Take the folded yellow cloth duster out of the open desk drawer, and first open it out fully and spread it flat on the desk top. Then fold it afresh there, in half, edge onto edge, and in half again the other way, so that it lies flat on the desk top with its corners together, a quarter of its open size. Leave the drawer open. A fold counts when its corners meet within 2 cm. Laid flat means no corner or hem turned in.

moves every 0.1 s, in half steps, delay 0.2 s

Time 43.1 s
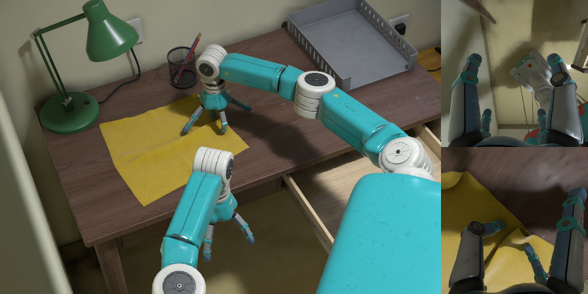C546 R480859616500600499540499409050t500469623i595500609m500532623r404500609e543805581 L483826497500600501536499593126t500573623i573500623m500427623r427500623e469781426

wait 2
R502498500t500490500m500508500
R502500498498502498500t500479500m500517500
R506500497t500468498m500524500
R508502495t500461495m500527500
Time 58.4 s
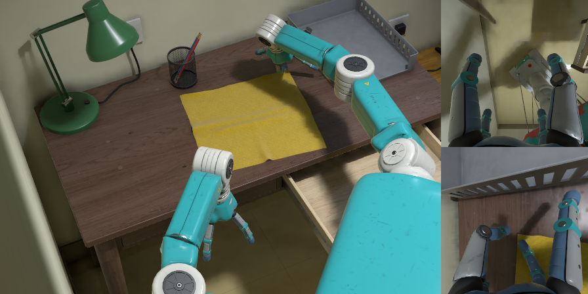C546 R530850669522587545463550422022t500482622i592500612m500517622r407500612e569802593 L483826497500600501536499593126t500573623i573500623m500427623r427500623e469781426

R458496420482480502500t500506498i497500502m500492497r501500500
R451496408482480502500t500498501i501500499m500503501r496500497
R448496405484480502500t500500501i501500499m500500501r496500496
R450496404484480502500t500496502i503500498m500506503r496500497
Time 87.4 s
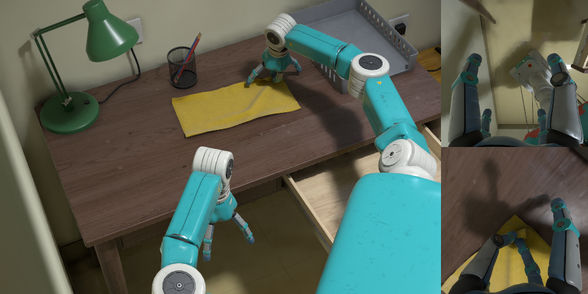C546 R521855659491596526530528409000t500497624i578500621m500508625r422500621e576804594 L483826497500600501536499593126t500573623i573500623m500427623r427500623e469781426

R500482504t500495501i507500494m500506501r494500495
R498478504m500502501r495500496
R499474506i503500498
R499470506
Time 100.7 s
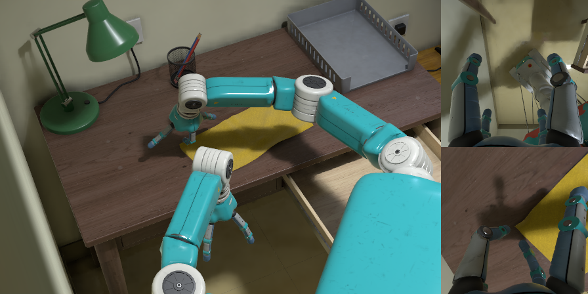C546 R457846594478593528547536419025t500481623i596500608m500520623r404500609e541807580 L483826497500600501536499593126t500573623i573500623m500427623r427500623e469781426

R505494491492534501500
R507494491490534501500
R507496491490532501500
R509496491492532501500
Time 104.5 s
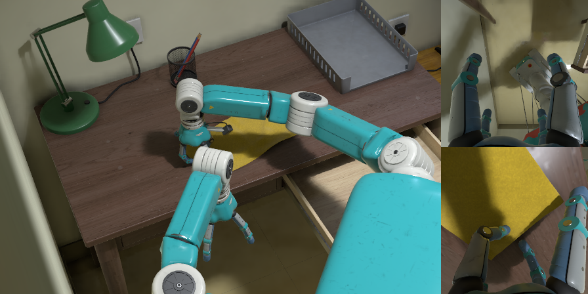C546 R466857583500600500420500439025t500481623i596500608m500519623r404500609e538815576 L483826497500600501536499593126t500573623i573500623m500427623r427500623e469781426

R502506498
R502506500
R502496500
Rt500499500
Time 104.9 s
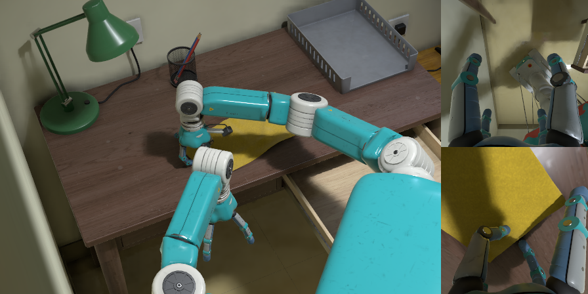C546 R466859583500600500421500439024t500481623i596500608m500519623r404500609e538816576 L483826497500600501536499593126t500573623i573500623m500427623r427500623e469781426

hold
hold
hold
hold
R502500500t500504500m500494500
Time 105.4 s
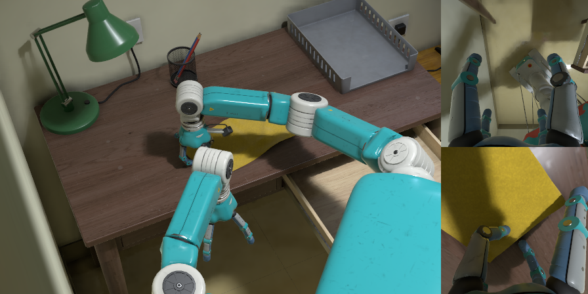C546 R466859583500600500421500439024t500481623i596500608m500519623r404500609e538816576 L483826497500600501536499593126t500573623i573500623m500427623r427500623e469781426

hold
R504500502500500498500t500504500
R506500503t500504500m500494499
R506500503t500504500m500494499
R506500503t500504501
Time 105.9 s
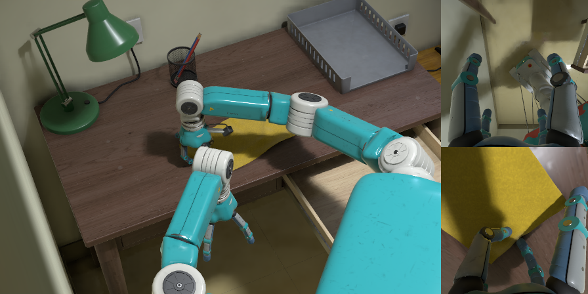C546 R467859583501600500421501439015t500485623i596500608m500514623r404500609e538816576 L483826497500600501536499593126t500573623i573500623m500427623r427500623e469781426

R506500503502500500500t500504501m500495500
R506500503t500504500m500494499
R506500503t500505500m500493499
R508502503500500498500t500506500m500492499
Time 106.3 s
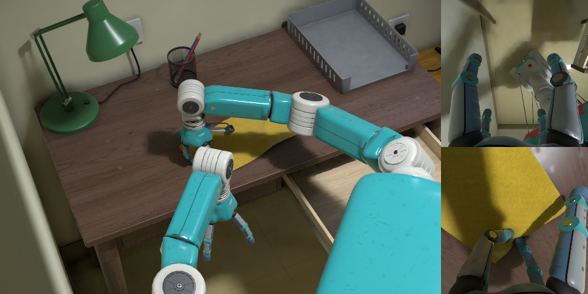C546 R468859584501600501421502439007t500490623i596500608m500511624r404500609e539816576 L483826497500600501536499593126t500573623i573500623m500427623r427500623e469781426

R506502501m500491500
Rt500506499m500490500
Rt500505497m500490495
Rt500510494i498500502m500485491r501500501
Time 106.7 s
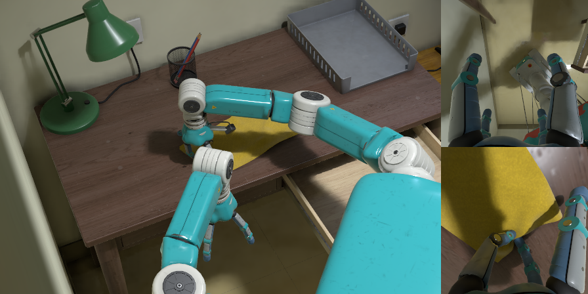C546 R468858584501600501421502439001t500494625i596500608m500508626r404500609e539816577 L483826496500600501536499593126t500573623i573500623m500427623r427500623e469781426

Rt500515492i495500505m500480488r505500504
Ri493500505r507500506
Rt500513493i494500505
Ri495500504r505500504
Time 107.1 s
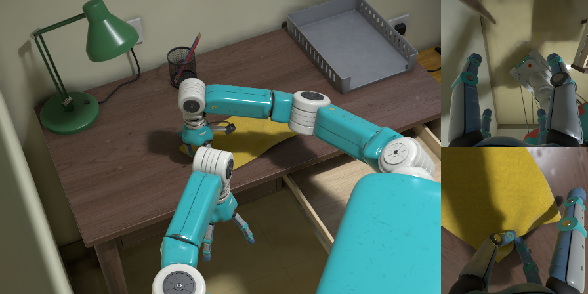C546 R468858584501600501421502439000t500495624i593500611m500507626r407500611e539816577 L483826496500600501536499593126t500573623i573500623m500427623r427500623e469781426

R502504500i494500504r505500503
R504492502498500500500r504500503
R506474503496500504500
R511454505497500506500i495500503r504500502
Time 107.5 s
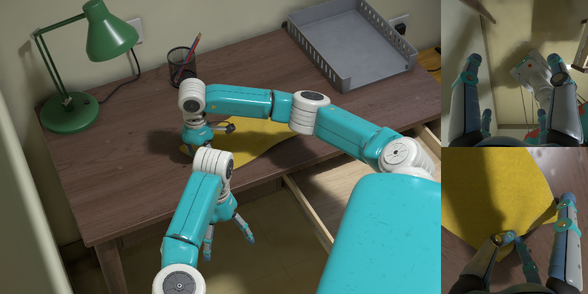C546 R469858584502600501421502439000t500495625i586500617m500507626r414500617e539816577 L483826496500600501536499593126t500573623i573500623m500427623r427500623e469781426

R515440509495500509500i494500503r501500501
R521434514493500511500r501500500
R530432521491502511500r502500501e539466530
R539436528491502511500i496500502r502500501e548464533
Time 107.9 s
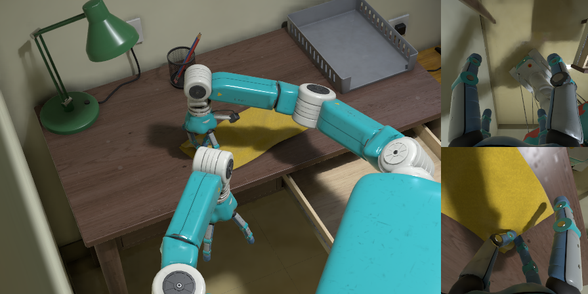C546 R471848586496600497421495439000t500495624i580500620m500507627r416500618e542813580 L483826497500600501536499593126t500573623i573500623m500427623r427500623e469781426

R545440532491500511500r504500502e551470531
R550450535491500511500e559470530
R554458539493500511500
R558466540493500509500r503500501
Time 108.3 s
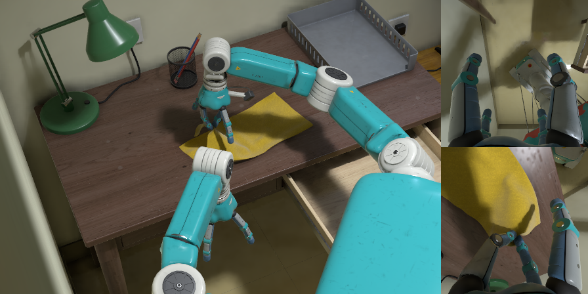C546 R478836591489599492421486440000t500495624i577500621m500507627r418500619e552806587 L483826497500600501536499593126t500573623i573500623m500427623r427500623e469781426

R561474542491500509500r503500501
R563482544491500509500r503500501
R565486546493502511500r502500501
R565494546493502511500
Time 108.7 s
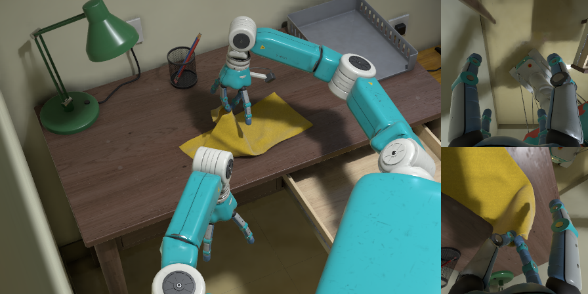C546 R490829600481597486422477442000t500495624i575500622m500506627r423500621e566802592 L483826497500600501536499593126t500573623i573500623m500427623r427500623e469781426

R565502544493500509500
R563508544493500509500
R563514544493500511500
R563522544493500511500
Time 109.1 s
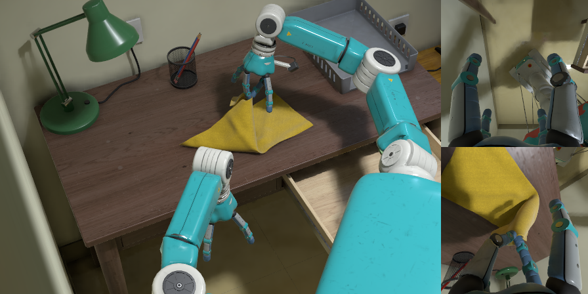C546 R505829612473594480424467444000t500495624i575500622m500506626r424500622e581800594 L483826497500600501536499593126t500573623i573500623m500427623r427500623e469781426

R561528542493502509500
R556534539493502509500
R552542535493500511500
R545550532493500511500
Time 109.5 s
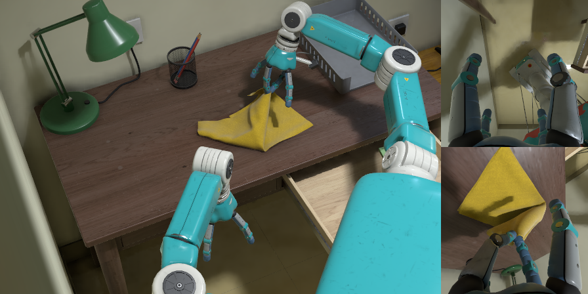C546 R517833620467591476426459446000t500495624i575500622m500506626r424500622e594800594 L483826497500600501536499593126t500573623i573500623m500427623r427500623e469781426

R539554526495500507500
R526550519496500504500
R517544510
R511534505
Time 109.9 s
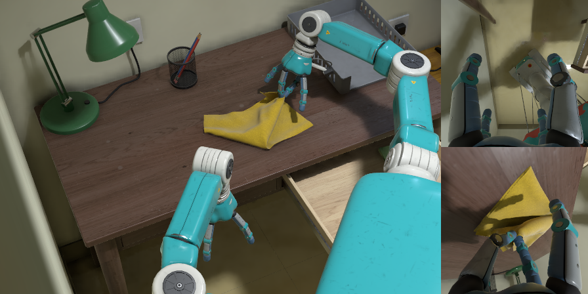C546 R527846628460587471430451449000t500495624i575500622m500506626r424500622e601803593 L483826497500600501536499593126t500573623i573500623m500427623r427500623e469781426

R506524503
R504512502
hold
hold
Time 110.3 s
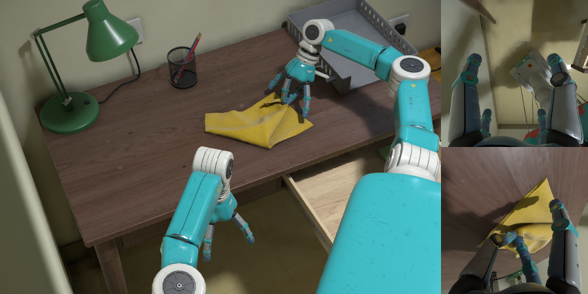C546 R529853629460587471430450449000t500495624i575500622m500506626r424500622e601806593 L483826497500600501536499593126t500573623i573500623m500427623r427500623e469781426

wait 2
R500502500t500512493m500481489
R500506500t500505496i506500497m500489493r494500497e496514500
R502506500t500494498i512500494m500503496r488500494
Rt500487499i519500487m500512497r485500491
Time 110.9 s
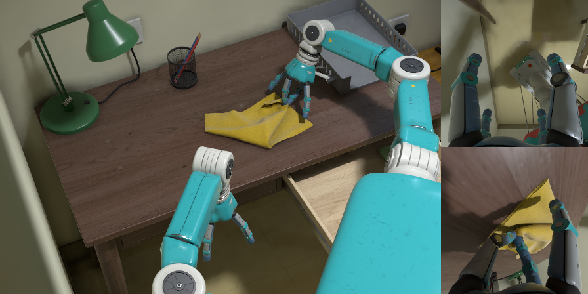C546 R529853629460587471430450449000t500495624i575500622m500506626r424500622e601807593 L483826497500600501536499593126t500573623i573500623m500427623r427500623e469781426

R502496500t500486499m500513497r488500492
R504490502t500490500
R506482501t500496500i506500495m500506500r495500496
R506474503i506500495
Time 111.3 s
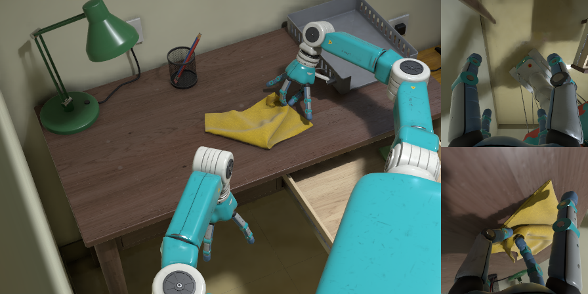C546 R529855629460587471430450449015t500485623i590500613m500513623r411500615e601808593 L483826497500600501536499593126t500573623i573500623m500427623r427500623e469781426

R506464503
R507456505t500501500i502500498r497500497
R502452502506498495500r497500497
R496454498511494491500r497500497
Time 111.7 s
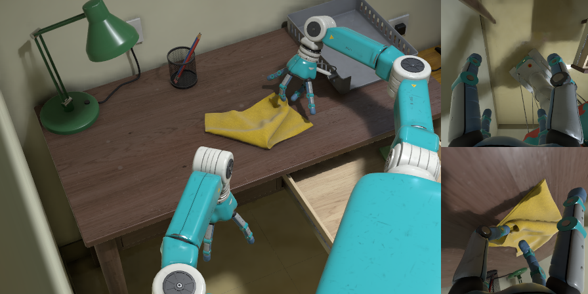C546 R530850630460587471430450449025t500480623i596500609m500519623r407500612e602806593 L483826497500600501536499593126t500573623i573500623m500427623r427500623e469781426

R491464495517490484500
R487476493522486482500
R485480491524486479500
R483482490526486479500
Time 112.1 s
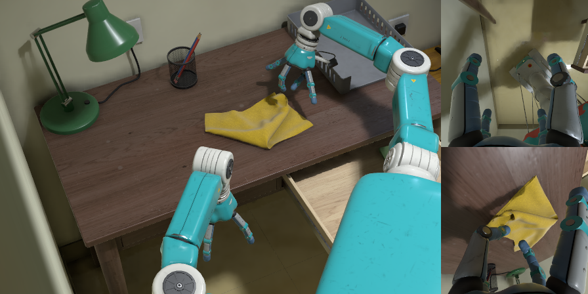C546 R529841630467591476429459443024t500481623i596500609m500519623r407500612e600800594 L483826497500600501536499593126t500573623i573500623m500427623r427500623e469781426

R481486490526486479500
R479490490524486479500
R479494492524486479500
R479496492524486479500
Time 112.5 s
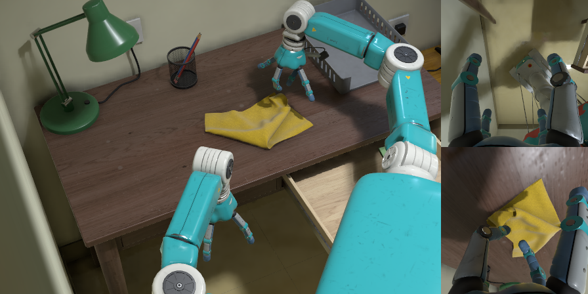C546 R526838629484598492431483429024t500481623i596500609m500519623r407500612e595797594 L483826497500600501536499593126t500573623i573500623m500427623r427500623e469781426

R479498492524486479500
R481500492526488479500
R481506492526486479500
R479508492524486479500
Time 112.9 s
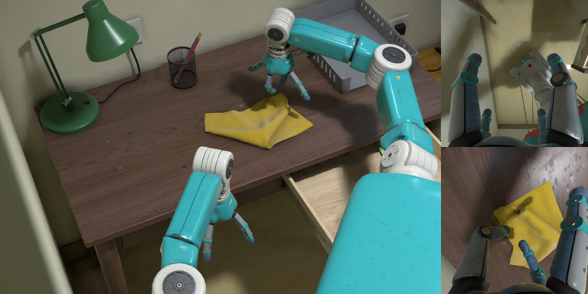C546 R521837627499600509439507421024t500481623i596500609m500519623r407500612e587798595 L483826497500600501536499593126t500573623i573500623m500427623r427500623e469781426

R479510492524486479500
R479510492524486479500
R479510494524486478500
R479510494524488479500
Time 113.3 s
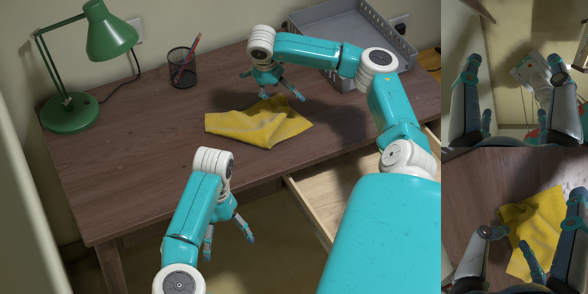C546 R517840626513595529450531419024t500481623i596500609m500519623r407500612e580800594 L483826497500600501536499593126t500573623i573500623m500427623r427500623e469781426

R487506495515492488500
hold
hold
hold
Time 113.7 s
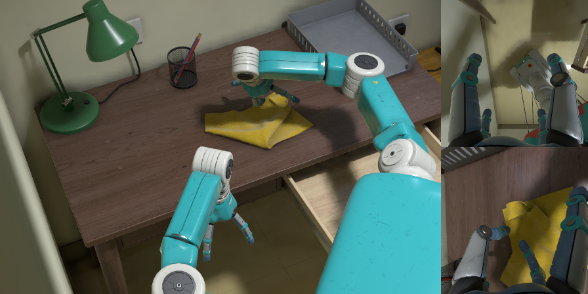C546 R513842625522587545463550422024t500481623i596500609m500519623r407500612e573803593 L483826497500600501536499593126t500573623i573500623m500427623r427500623e469781426

R504494500488494505500t500497500m500503500
R508492499479488508500
R510492497475486509500
R508494497473486509500
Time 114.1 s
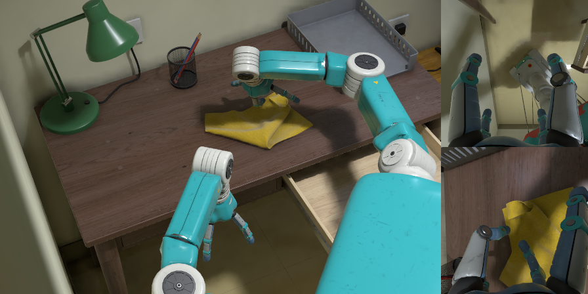C546 R513842625520588542464547420025t500481623i596500609m500519623r407500612e574802594 L483826497500600501536499593126t500573623i573500623m500427623r427500623e469781426

R508494499473486509500
R508494497473486509500
R508492497473486509500
R508492497475486509500
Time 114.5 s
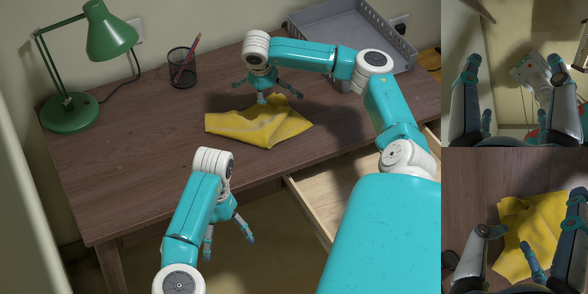C546 R514841625512595528469530410030t500479623i596500609m500522623r407500611e579801594 L483826497500600501536499593126t500573623i573500623m500427623r427500623e469781426

R508494499475484509500
R508496499475480509500
R506496499484454504500
R504496498494426501500
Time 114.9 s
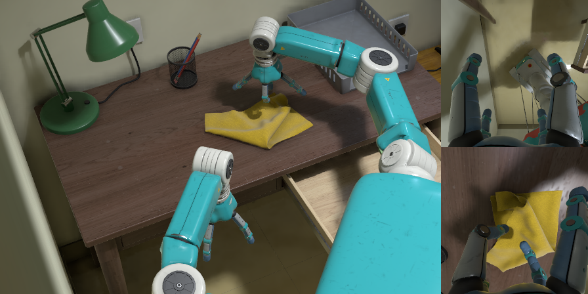C546 R515840624504600509479510403030t500478623i596500609m500522623r407500611e581800594 L483826497500600501536499593126t500573623i573500623m500427623r427500623e469781426

R502496498498412500500
R500496500500410500500
R502496500500410502500
R502498500500408502500
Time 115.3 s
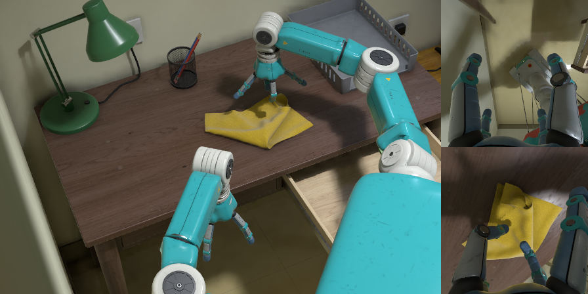C546 R516840624500600500529499404030t500478623i596500609m500522623r407500611e581800594 L483826497500600501536499593126t500573623i573500623m500427623r427500623e469781426

R502498500500408500500
R500496500498410500500
R500496500498410500500
R502498498500410500500
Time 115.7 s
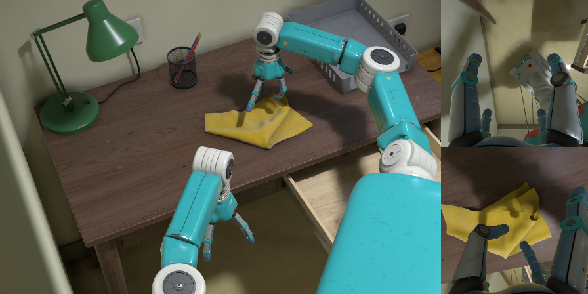C546 R516840624500600500578500437030t500478623i596500609m500522623r407500611e581799594 L483826497500600501536499593126t500573623i573500623m500427623r427500623e469781426

R502498498500410500500
R502498500498410500500
R502496500498408500500
R502496500500414502500
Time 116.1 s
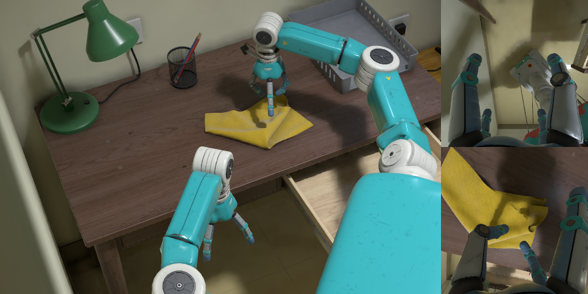C546 R516840624501600500600499509030t500478623i596500609m500522623r407500611e581799594 L483826497500600501536499593126t500573623i573500623m500427623r427500623e469781426

R502496500500448502500
R502498500500482500500
hold
hold
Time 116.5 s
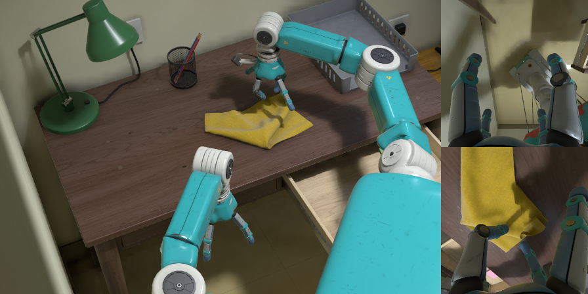C546 R516840624500600500579500562030t500478623i596500609m500522623r407500611e582798594 L483826497500600501536499593126t500573623i573500623m500427623r427500623e469781426

R502496498500464500500
R502496498498426500500
R500496500498414500500
R500498500500412500500
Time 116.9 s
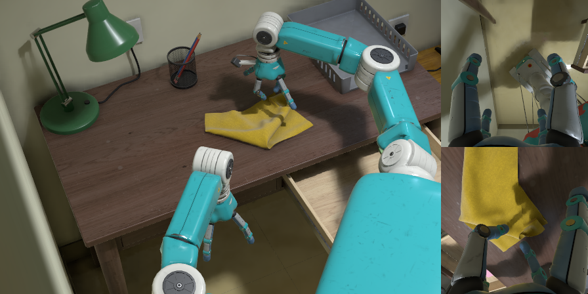C546 R516840624500600500571500571030t500478623i596500609m500522623r407500611e581798594 L483826497500600501536499593126t500573623i573500623m500427623r427500623e469781426

R502498500500412500500
R504500500498418500500
R502520500498450500500
R502542500500482500500
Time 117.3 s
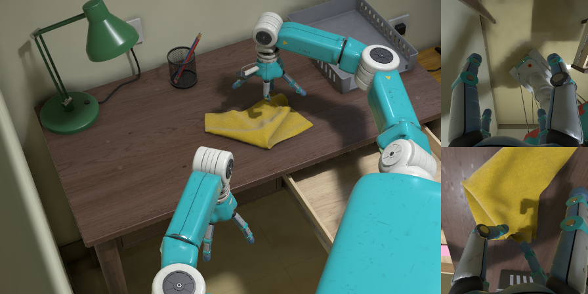C546 R516840624500600500520500598030t500478623i596500609m500522623r407500611e581798594 L483826497500600501536499593126t500573623i573500623m500427623r427500623e469781426

R502544498
R502534498
R502526500
R500520500
